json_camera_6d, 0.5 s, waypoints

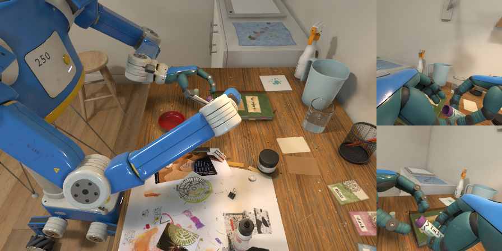R 90 -55 743, -23 22 95, 72 -61 32, 14, tips 16 32 124, 22 61 125, 5 62 124. L 53 -95 748, 65 76 -1, -74 62 -28, 38, tips 16 -20 124, 24 -74 125, 7 -74 125. Base. Camera 598, -2 -71 -70
{"right": {"position": [0.090, -0.055, 0.743], "rotation": [-0.650, -0.759, 0.017, 0.724, -0.613, 0.316], "gripper": 0.014, "thumb": [0.016, 0.032, 0.124], "index": [0.022, 0.061, 0.125], "middle": [0.005, 0.062, 0.124]}, "left": {"position": [0.053, -0.095, 0.748], "rotation": [0.206, -0.189, -0.960, -0.735, 0.618, -0.279], "gripper": 0.038, "thumb": [0.016, -0.020, 0.124], "index": [0.024, -0.074, 0.125], "middle": [0.007, -0.074, 0.125]}, "base": [0.000, 0.000, 0.000]}

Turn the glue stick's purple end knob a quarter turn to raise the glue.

{"right": {"position": [0.090, -0.055, 0.742], "rotation": [-0.651, -0.759, 0.017, 0.724, -0.613, 0.316], "gripper": 0.000, "thumb": [0.018, 0.047, 0.119], "index": [0.021, 0.050, 0.121], "middle": [0.004, 0.057, 0.123]}, "left": {"position": [0.059, -0.089, 0.748], "rotation": [0.204, -0.190, -0.960, -0.735, 0.618, -0.279], "gripper": 0.023, "thumb": [0.016, -0.034, 0.124], "index": [0.024, -0.062, 0.125], "middle": [0.007, -0.062, 0.125]}, "base": [0.000, 0.000, 0.000]}
